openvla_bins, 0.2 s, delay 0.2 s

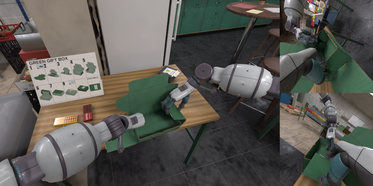R 187 92 816, -16 75 64, -94 10 -34, 61, tips 21 16 153, 30 97 155, 6 98 155. L -39 163 809, -21 20 96, -91 32 -26, 0, tips 19 -49 152, 31 -65 155, 5 -66 153. Base. Camera 1505, -1 -73 -68

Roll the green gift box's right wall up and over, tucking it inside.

128 128 128 128 128 128 99 128 128 128 128 128 128 128 128 128 128 128 128 128 128 128 0 128 128 128 128 128 128 128 128 128 128 128 128
